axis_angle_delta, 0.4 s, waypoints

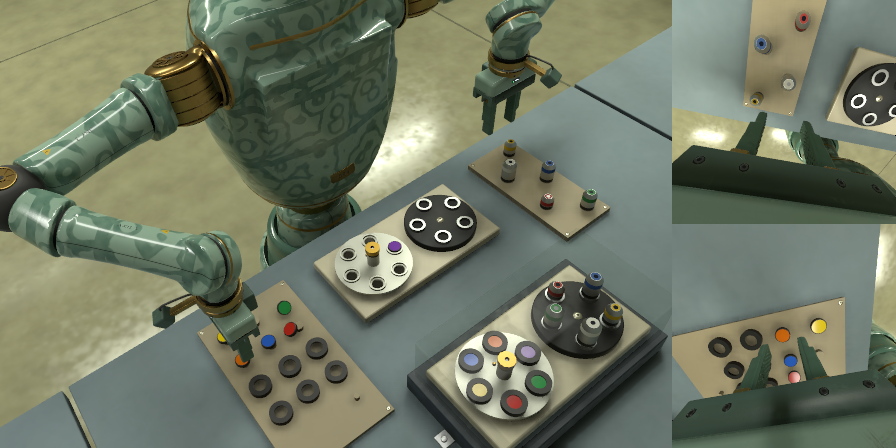R 381 -371 916, 0 0 -100, -100 0 0, 38. L 316 261 985, -1 0 -100, 0 -100 0, 47. Camera 936 -494 1764, -58 34 -74, 58 81 -8

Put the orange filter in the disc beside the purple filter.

right position: 0.1 -0.3 -3.2; rotation: 0.07 -0.67 -0.74 0.5
left position: 0.0 0.0 0.0
